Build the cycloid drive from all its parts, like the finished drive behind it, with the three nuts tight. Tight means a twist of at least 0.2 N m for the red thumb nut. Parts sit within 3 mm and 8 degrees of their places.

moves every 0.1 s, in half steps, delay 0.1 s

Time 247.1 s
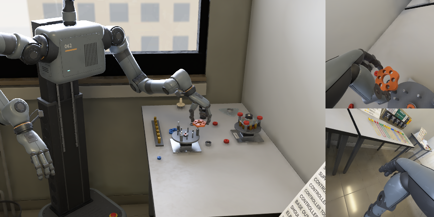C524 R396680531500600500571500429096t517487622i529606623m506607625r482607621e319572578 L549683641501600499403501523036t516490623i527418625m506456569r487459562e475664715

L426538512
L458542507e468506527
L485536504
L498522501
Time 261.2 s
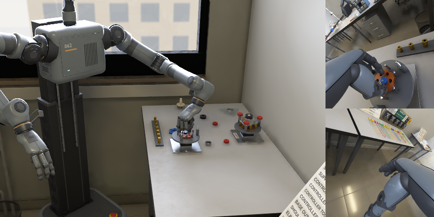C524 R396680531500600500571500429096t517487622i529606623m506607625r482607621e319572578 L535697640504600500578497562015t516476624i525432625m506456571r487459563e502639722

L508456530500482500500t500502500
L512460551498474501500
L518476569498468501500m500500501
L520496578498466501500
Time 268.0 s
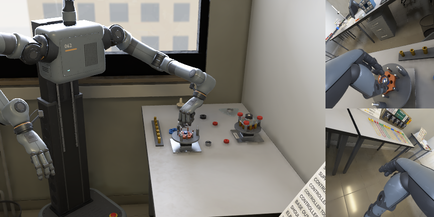C524 R396680531500600500571500429096t517487622i529606623m506607625r482607621e319572578 L535691641500600500576500565009t517472623i525436625m506456571r487459563e502637726

L498516497
L498504501497500500500
hold
hold
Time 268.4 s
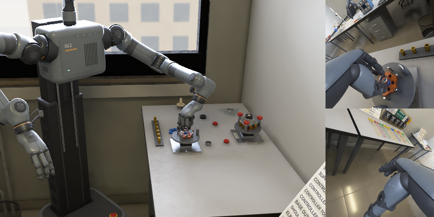C524 R396679531500600500571500429096t517487622i529606623m506607625r482607621e319572578 L535694640501600499577500564009t517472623i525436625m506456571r487459563e502638722

L502500499
L502502499
L503502500499500498500
L501504502
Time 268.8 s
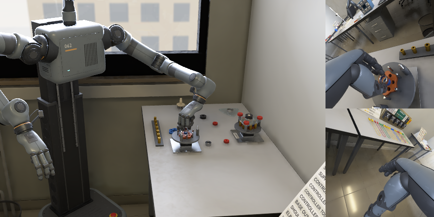C524 R396680531500600500571500429096t517487622i529606623m506607625r482607621e319572578 L535694640501600499577500564009t517472623i525436625m506456571r487459563e502638722

L501508502
L500510500
L500510500
L500510500
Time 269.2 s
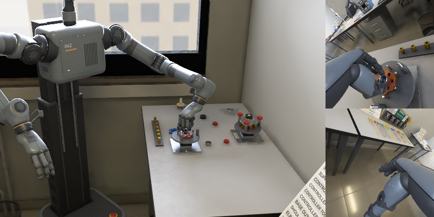C524 R396680531500600500571500429096t517487622i529606623m506607625r482607621e319572578 L535695640501600499577500564009t517472623i525436625m506456571r487459563e502639722

L500510500
L500510500
L500510500
hold
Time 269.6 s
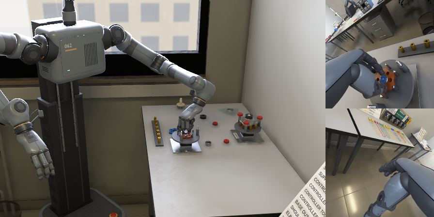C524 R396679531500600500571500429096t517487622i529606623m506607625r482607621e319572578 L535698640501600499577500564009t517471623i525436625m506456571r487459563e501640722

L500500500
hold
hold
hold
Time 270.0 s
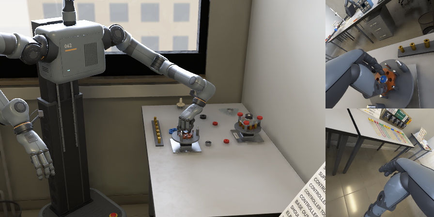C524 R396680531500600500571500429096t517487622i529606623m506607625r482607621e319572578 L535698640501600499577500564009t517471623i525436625m506456571r487459563e501640721

hold
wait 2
L498500501t500499500i500501500
Lt500501500i500499500
Lt500501500i500499500
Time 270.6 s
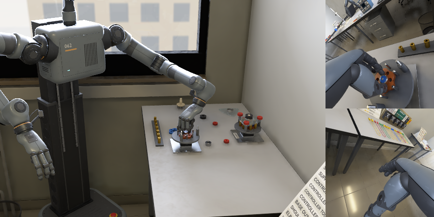C524 R396680531500600500571500429096t517487622i529606623m506607625r482607621e319572578 L535698640501600499577500564009t516471623i525435625m506456571r487459563e501640722

Lt500502500i500498500
Lt500503500i500497500
Li500497500
Li500497500
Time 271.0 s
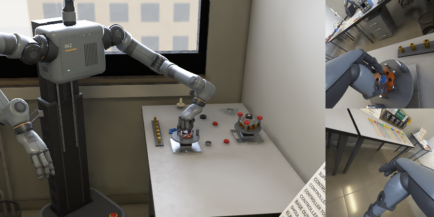C524 R396679531500600500571500429096t517487622i529606623m506607625r482607621e319572578 L535698640501600499577500564012t516474624i525434625m506456571r487459563e501640722

hold
Li500498500
L500498500
L500486500
L500472500t500502500m500500501r500500501
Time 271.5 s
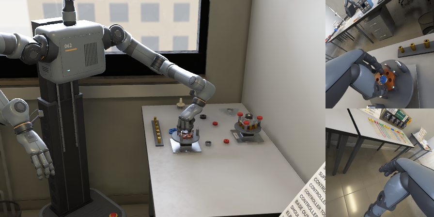C524 R396680531500600500571500429096t517487622i529606623m506607625r482607621e319572578 L535697640501600499577500564015t516475624i526430625m506456571r487459563e501640722

L497452510500496500500t500507500i500495500m500500502r500501502
L494434522500492500500t501513500i501489500m500500503r500501503
L485440547500484500500t500516500i501485500
L476460574500476500500t500514500i501487500m500500502
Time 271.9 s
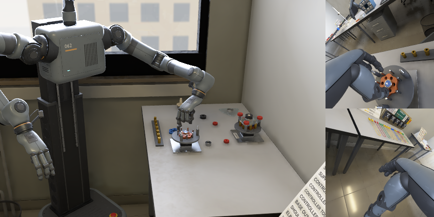C524 R396680531500600500571500429096t517487622i529606623m506607625r482607621e319572578 L534686643502600499574500567029t517484624i526422625m506456574r487460565e502637726

L471484590500470503500t500509500r500500501
L471502593500466503500
L473524586501466502500
L476544577501466502500
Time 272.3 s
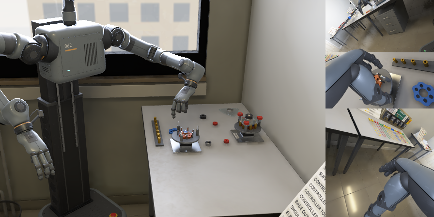C524 R396679531500600500571500429096t517487622i529606623m506607625r482607621e319572578 L528684662502600499557500582045t517496624i527412625m506456575r487460567e492632748

L480562566501466502500
L483578553501468502500
L488584540501472502500
L492582529500476500500
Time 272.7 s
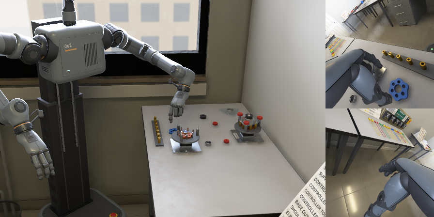C524 R396679531500600500571500429096t517487622i529606623m506607625r482607621e319572578 L523698675500600500535500594046t517496624i527412625m506456575r487460567e479633761

L495566516500484500500
L498544507
L500524500
hold
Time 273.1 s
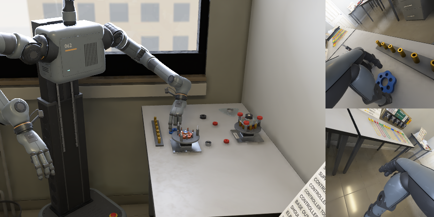C524 R396679531500600500571500429096t517487622i529606623m506607625r482607621e319572578 L523710678500600500526500597046t517496624i527412625m506456575r487460567e473637762

hold
hold
hold
L499510498500498500500
L499520496t500498500i500502500m500500499
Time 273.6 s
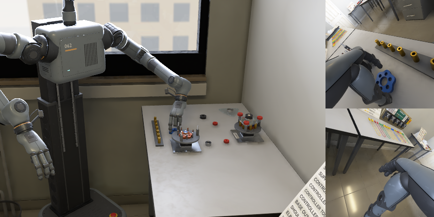C524 R396679531500600500571500429096t517487622i529606623m506607625r482607621e319572578 L523711678500600500526500597046t517496624i527412625m506456575r487460567e473637761

L499522496m500500498r500500498
L499516498t500499500i500501500m500500501r500499500
L498510501t500498500i500502500m500500499r500500499
Lt501500500i500499500m500500501r500500501
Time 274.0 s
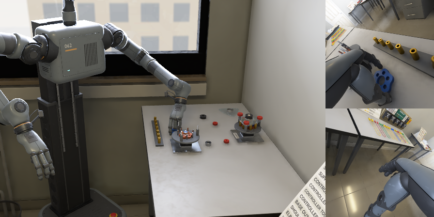C524 R396680531500600500571500429096t517487622i529606623m506607625r482607621e319572578 L523715677500600500525500597043t517495624i527413625m506456574r487460566e473639760

Lt501500500i500499500
Lt500501500
hold
L500500500
Lt500498500i500502500
Lt500496500i500504500
hold
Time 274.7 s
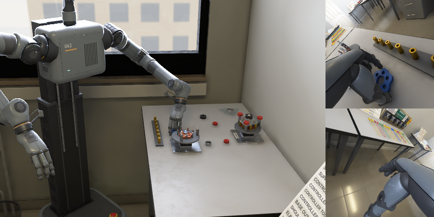C524 R396680531500600500571500429096t517487622i529606623m506607625r482607621e319572578 L522715677500600500525500597042t517494624i527414625m506456575r487460567e473639760

Lt500497500i500504500
Lt500497500i500505500
hold
Lt500502500i500501500
Lt500498500i500503500m500500499r500500499
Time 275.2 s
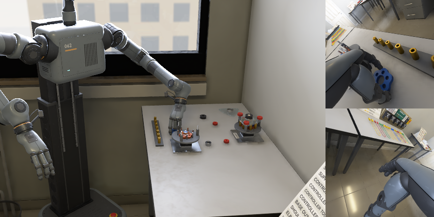C524 R396679531500600500571500429096t517487622i529606623m506607625r482607621e319572578 L522715677500600500525500597038t517491624i527418625m506456575r487460567e473639760

Lm500500497r500500497
Li500504500
Lt500497500i500504500m500500497r500500497
Lm500500497
Li500504500r500499498
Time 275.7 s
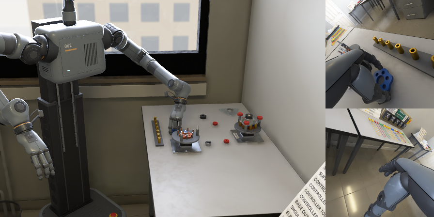C524 R396679531500600500571500429096t517487622i529606623m506607625r482607621e319572578 L522715677500600500525500597037t517491624i527418625m506456571r487460563e473639760

hold
L500494500m500500499
L500484500
L500472500
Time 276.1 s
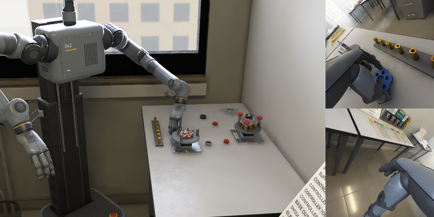C524 R396680531500600500571500429096t517487622i529606623m506607625r482607621e319572578 L523714677500600500525500597037t517491624i527419625m506456569r487459561e473639760

L499462498500496500500
L503442490500480500500
L505424481500464500500
L507416470500452500500
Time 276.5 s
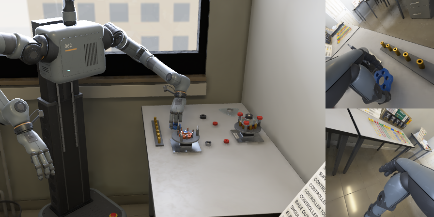C524 R396679531500600500571500429096t517487622i529606623m506607625r482607621e319572578 L523704676500600500515500599037t517491624i527419625m506456569r487459561e472636763

L509420460500446500500
L515430451500442500500
L518442441500440500500
L519460433500440500500e507554454
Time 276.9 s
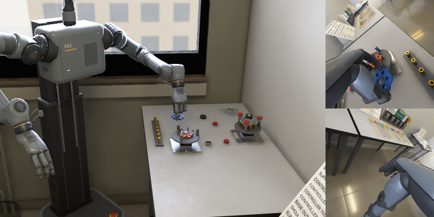C524 R396679531500600500571500429096t517487622i529606623m506607625r482607621e319572578 L526688667500600500475500597037t517491624i527419625m506456569r487459561e470635764

L521476426497442500500
L522490417499442498500
L524502413500442500500
L521522426500448500500
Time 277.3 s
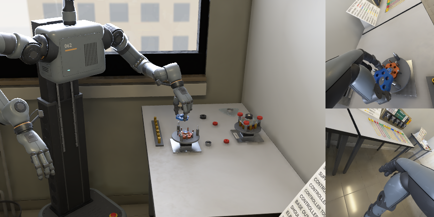C524 R396679531500600500571500429096t517487622i529606623m506607625r482607621e319572578 L531683651500600500436500577037t517491624i527419625m506456569r487459561e474648751

L514540443500458500500
L507542470500474500500
L500534490
L498522501
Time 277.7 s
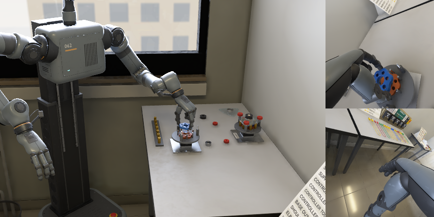C524 R396680531500600500571500429096t517487622i529606623m506607625r482607621e319572578 L534690640500600500418500558037t517491624i527419625m506456569r487459561e475657736

hold
hold
hold
L500500500500498497500
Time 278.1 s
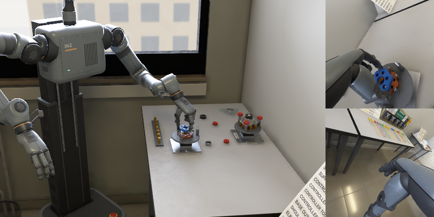C524 R396679531500600500571500429096t517487622i529606623m506607625r482607621e319572578 L534692641500600500418500558037t517491624i527419625m506456569r487459561e474658735

L499500498505498494500
L499502498508500491500
L500506497
L502510499
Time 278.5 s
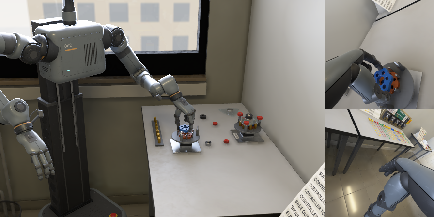C524 R396679531500600500571500429096t517487622i529606623m506607625r482607621e319572578 L534692641504600503418502557037t517491624i527419625m506456569r487459561e474658735

L500512500
L498512501
L498512501
L500512500
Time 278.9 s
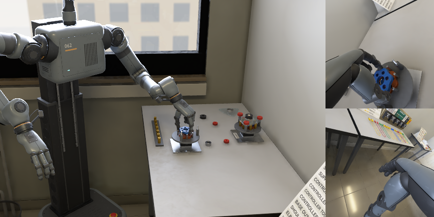C524 R396679531500600500571500429096t517487622i529606623m506607625r482607621e319572578 L534695640504600503418502557037t517491624i527419625m506456569r487459561e474658734

L500510500t501496500
L500510500
L500512500
L500512500
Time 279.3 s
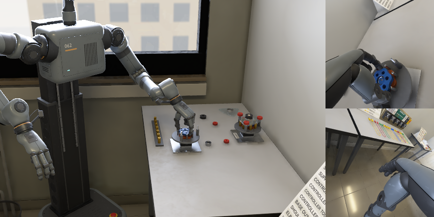C524 R396680531500600500571500429096t517487622i529606623m506607625r482607621e319572578 L534697640504600503418502558036t517490624i527419625m506456569r487459561e473659734

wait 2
Lt501497500
Lt500499500i500501500
Lt500501500i500499500
Lt500502500i500499500
Lt500502500i500498500
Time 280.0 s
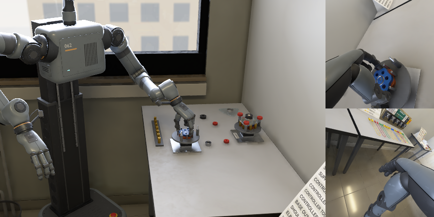C524 R396680531500600500571500429096t517487622i529606623m506607625r482607621e319572578 L534698640504600503418502557037t517491624i527418625m506456569r487459561e473659734

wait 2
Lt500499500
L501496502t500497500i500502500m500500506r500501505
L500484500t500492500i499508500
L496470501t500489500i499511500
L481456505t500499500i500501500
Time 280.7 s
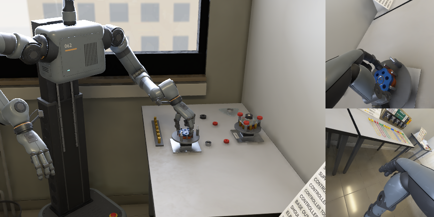C524 R396680531500600500571500429096t517487622i529606623m506607625r482607621e319572578 L534697640504600503418502557036t517490624i527418625m506456574r487460565e473659734

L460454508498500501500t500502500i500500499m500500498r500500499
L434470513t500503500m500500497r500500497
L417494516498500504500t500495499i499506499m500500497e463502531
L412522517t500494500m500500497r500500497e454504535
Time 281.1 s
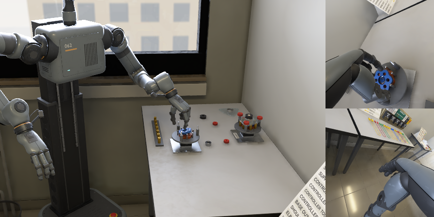C524 R396680531500600500571500429096t517487622i529606623m506607625r482607621e319572578 L526689642504600502418502558032t517488624i526422625m506456573r487460565e471659737

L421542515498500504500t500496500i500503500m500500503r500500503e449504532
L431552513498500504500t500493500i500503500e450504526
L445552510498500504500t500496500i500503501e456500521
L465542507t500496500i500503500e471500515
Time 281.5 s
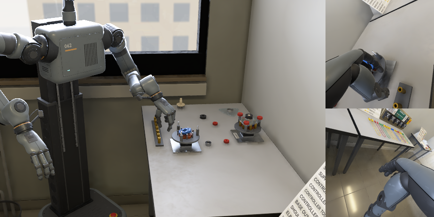C524 R396679531500600500571500429096t517487622i529606623m506607625r482607621e319572578 L508696645501600501418501557023t517481623i526427624m506456574r487460566e460659744

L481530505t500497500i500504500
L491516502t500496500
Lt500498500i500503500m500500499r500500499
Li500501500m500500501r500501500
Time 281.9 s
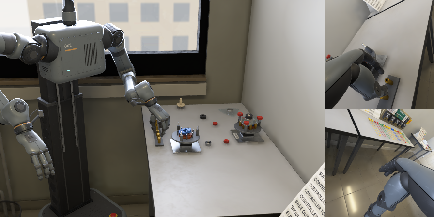C524 R396680531500600500571500429096t517487622i529606623m506607625r482607621e319572578 L503703646500600500418500557016t517476623i525432625m506456575r487460567e455660746

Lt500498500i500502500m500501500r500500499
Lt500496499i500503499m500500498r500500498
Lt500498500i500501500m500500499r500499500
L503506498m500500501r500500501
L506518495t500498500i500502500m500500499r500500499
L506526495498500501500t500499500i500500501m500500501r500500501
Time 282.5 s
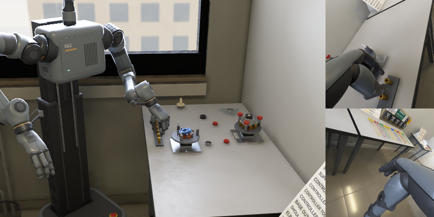C524 R396679531500600500571500429096t517487622i529606623m506607625r482607621e319572578 L503703645500600500418500557011t517473623i525434625m506456574r487459566e456660746

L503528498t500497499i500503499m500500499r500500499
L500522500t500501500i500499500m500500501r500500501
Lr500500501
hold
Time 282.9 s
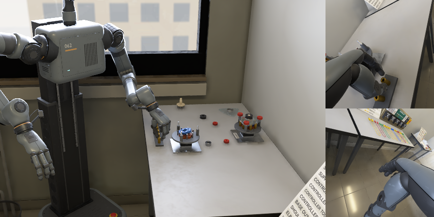C524 R396680531500600500571500429096t517487622i529606623m506607625r482607621e319572578 L504709645500600500418500557008t517471623i525436624m506456574r487460566e455660745

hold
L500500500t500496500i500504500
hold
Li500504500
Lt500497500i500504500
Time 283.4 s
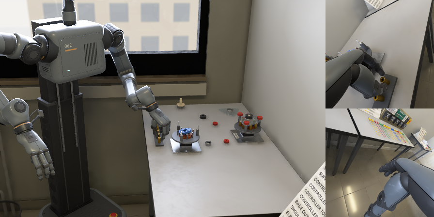C524 R396680531500600500571500429096t517487622i529606623m506607625r482607621e319572578 L504709645500600500418500557006t517470623i525437625m506456575r487460567e455660745

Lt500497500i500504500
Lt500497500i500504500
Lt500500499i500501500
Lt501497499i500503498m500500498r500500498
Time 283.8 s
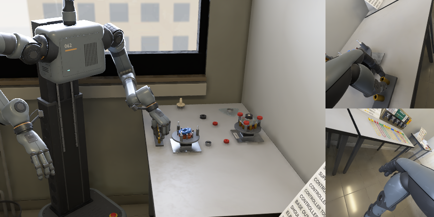C524 R396679531500600500571500429096t517487622i529606623m506607625r482607621e319572578 L504709645500600500418500557002t517468623i525441625m506456575r487460567e455660745

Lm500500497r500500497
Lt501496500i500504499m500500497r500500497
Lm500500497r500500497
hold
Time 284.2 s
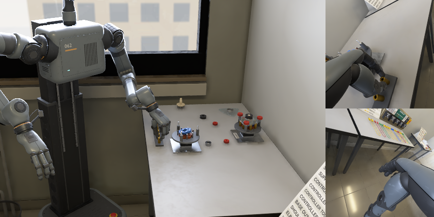C524 R396680531500600500571500429096t517487622i529606623m506607625r482607621e319572578 L504709645500600500418500557002t517467623i525441624m506456572r487460564e455660745

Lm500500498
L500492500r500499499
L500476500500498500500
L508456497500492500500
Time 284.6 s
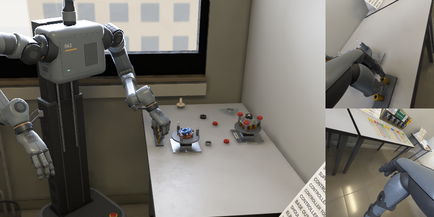C524 R396680531500600500571500429096t517487622i529606623m506607625r482607621e319572578 L504708645500600500418500557002t517467624i525442625m506456569r487459562e455660745

L520436493500484500500
L536426485500478500500
L551426478500472500500
L562432472500468500500e544518426
